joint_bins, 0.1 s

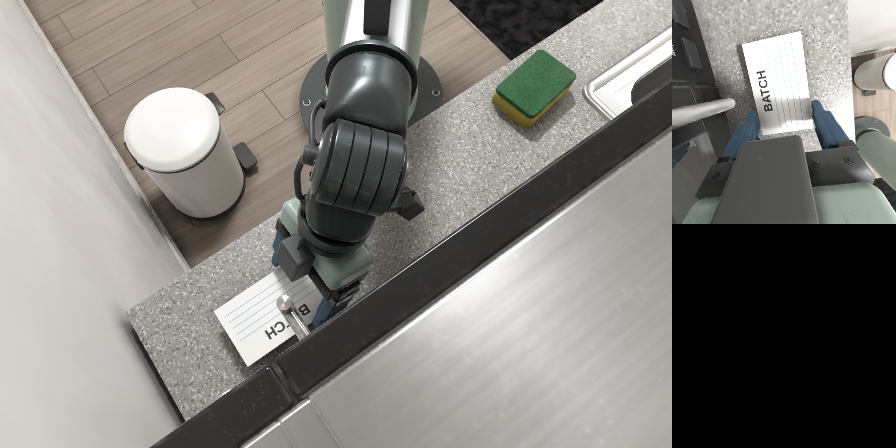R joints 88 101 159 177 -15 -87 47, 31 -873 43, -24 -24 -94, -70 71 0, 75. Camera 113 -1010 627, -9 34 -93, 98 17 -4

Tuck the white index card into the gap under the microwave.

126 130 122 121 129 127 124 198
